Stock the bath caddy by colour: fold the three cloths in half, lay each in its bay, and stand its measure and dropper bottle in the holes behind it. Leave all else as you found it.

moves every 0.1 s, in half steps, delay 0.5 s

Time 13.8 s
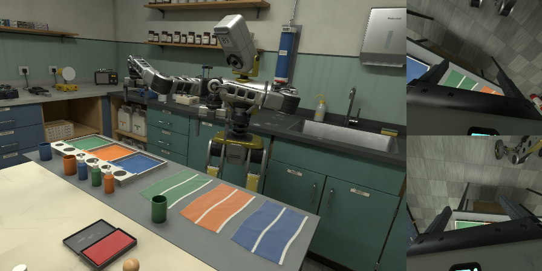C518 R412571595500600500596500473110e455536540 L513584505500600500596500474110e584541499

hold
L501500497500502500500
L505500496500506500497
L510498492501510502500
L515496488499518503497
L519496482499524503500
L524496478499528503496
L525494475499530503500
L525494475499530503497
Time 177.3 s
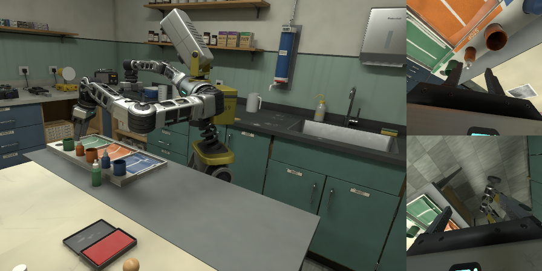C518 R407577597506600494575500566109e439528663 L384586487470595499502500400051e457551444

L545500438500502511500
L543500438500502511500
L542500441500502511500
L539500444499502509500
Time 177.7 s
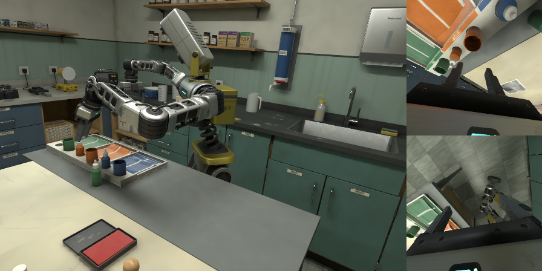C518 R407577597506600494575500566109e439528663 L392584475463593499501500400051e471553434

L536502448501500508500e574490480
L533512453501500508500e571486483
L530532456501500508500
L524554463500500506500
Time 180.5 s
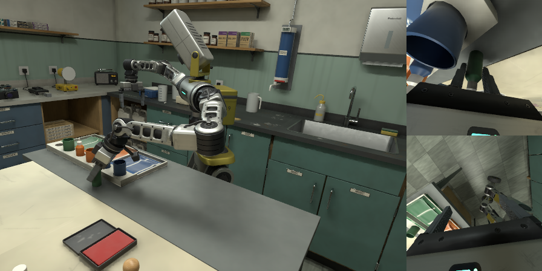C518 R407577597506600494575500566109e439528663 L411607447447585501499500400031e508556422

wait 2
L500492500
L500482500
L500466500
L499452503
L489444511
L478442521
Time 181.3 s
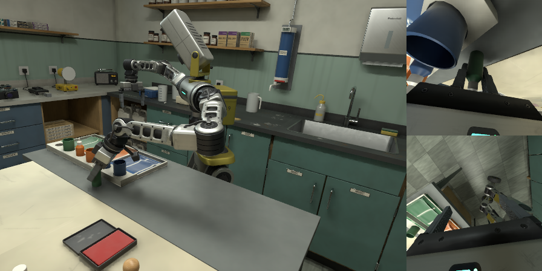C518 R407577597506600494575500566109e439528663 L411607447447585501499500400031e508556422

L467448532
L459456539
L454470541
L453480540
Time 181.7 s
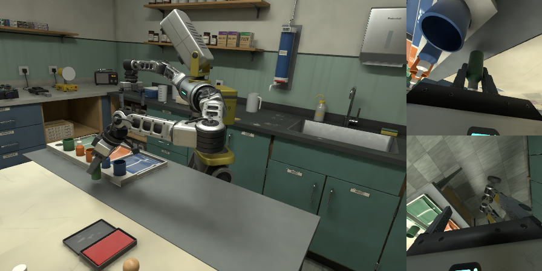C518 R407577597506600494575500566109e439528663 L411598448447585501499500400031e507554422

L451486538
L449488541
L446488542e435496527
L442488544e434494530
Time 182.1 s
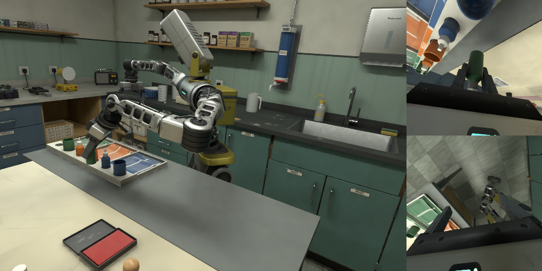C518 R407577597506600494575500566109e439528663 L403588456447585501499500400031e495555424

L443490546
L443494546
L443492546
L443494548
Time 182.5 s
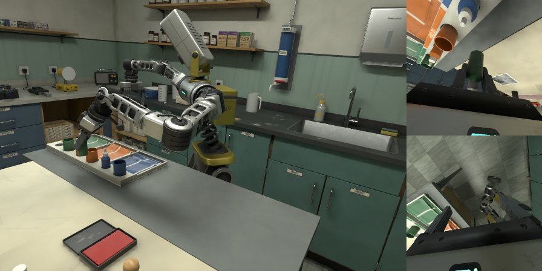C518 R407577597506600494575500566109e439528663 L392586464448585501499500400031e481556428

L446496549
L449498550
L450500549
L451500551
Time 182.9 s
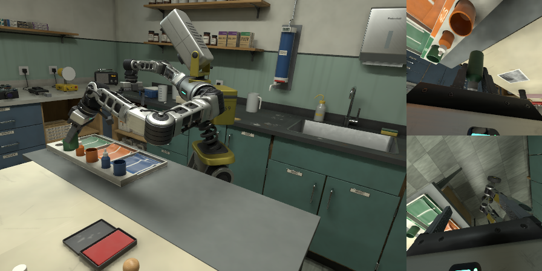C518 R407577597506600494575500566109e439528663 L379584474448585501499500400031e467555436

L455500556
L458500557
L458500557e464486557
L458502557
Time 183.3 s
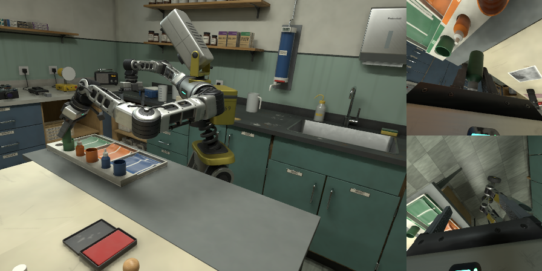C518 R407577597506600494575500566109e439528663 L368584484448585501499500400031e456554447

L457502555
L458506553
L458510553
L460518552
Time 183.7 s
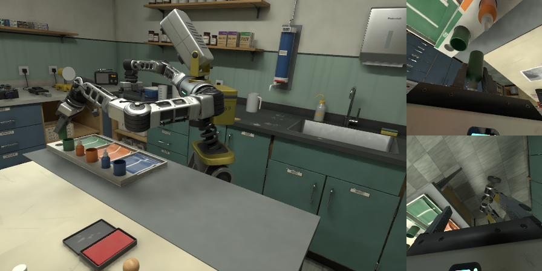C518 R407577597506600494575500566109e439528663 L358584496448585501499500400031e447553459

L464530546
L469542538
L479550523
L491548510
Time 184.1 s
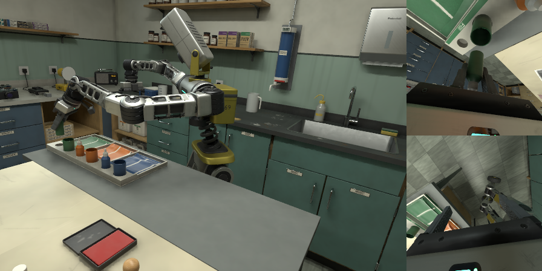C518 R407577597506600494575500566109e439527663 L349585508448585501499500400031e440551473

L499538503
L500526500
L500512500
hold
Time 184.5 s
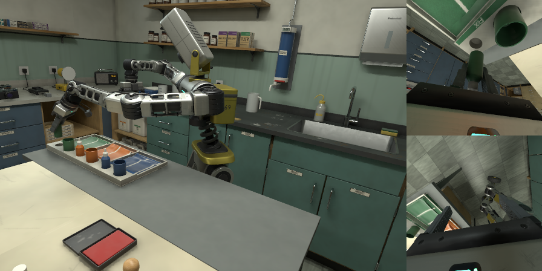C518 R407577597506600494575500566109e439527663 L342593516448585501499500400031e437552487

hold
L500500500
hold
hold
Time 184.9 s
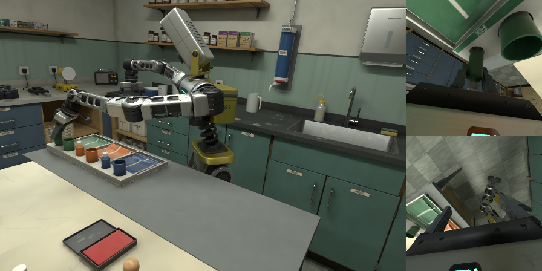C518 R407577597506600494575500566109e439527663 L342599516447585501499500400031e438555488

L501502502
L503504501
L503508501
L502508499
L500510500
L500508500
L500508500
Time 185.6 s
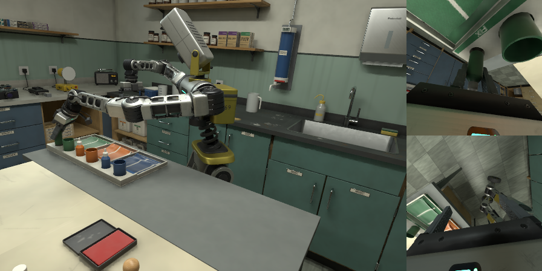C518 R407577597506600494575500566109e439527663 L342600517447585501499500400031e438555488

hold
L500502500
hold
hold
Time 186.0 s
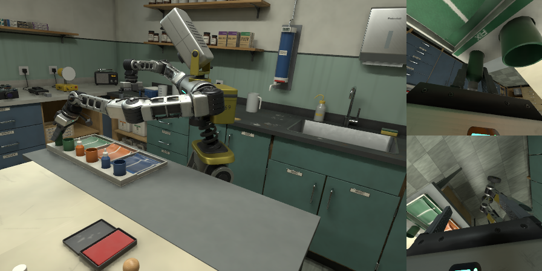C518 R407577597506600494575500566109e439527663 L343602517447585501499500400031e438556488

L500502500
L500504500
L500508500
L500512500
L500514500
L500512500
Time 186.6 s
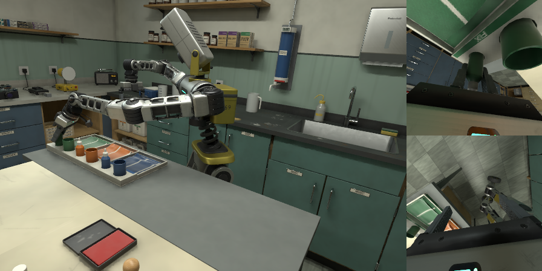C518 R407577597506600494575500566109e439527663 L343603517447585501499500400031e438557488

L499508498
L499506498
hold
hold
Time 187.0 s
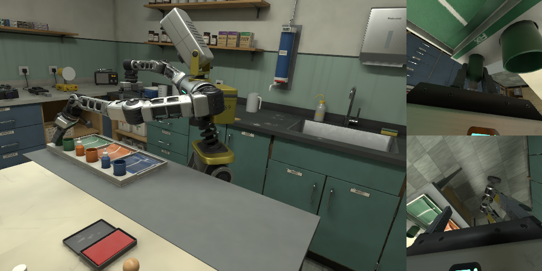C518 R407577597506600494575500566109e439527663 L343605517447585501499500400031e438558489

L501502502500500500515
hold
hold
hold
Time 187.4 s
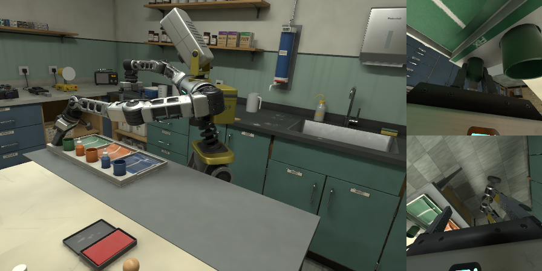C518 R407577597506600494575500566109e439527663 L342606516447585501499500400031e438558489

hold
L499498498
hold
L500498500
